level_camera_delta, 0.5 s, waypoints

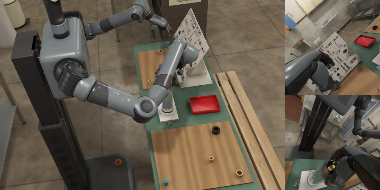R 36 1084 1172, -1 100 0, -88 0 47, 52, tips 17 12 124, 27 80 125, 6 81 125, -13 41 67. L 21 1058 1517, 0 100 0, -100 0 5, 50, tips 17 -13 124, 27 -80 125, 6 -80 125, -13 -41 66. Base. Camera 1310, -5 70 71, 100 8 0

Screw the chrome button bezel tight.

R500498499500509499474t502529494i499484498m500484497r500500497 L500500500500500500501t500500500i500499500m500500500r500500500 B500500500
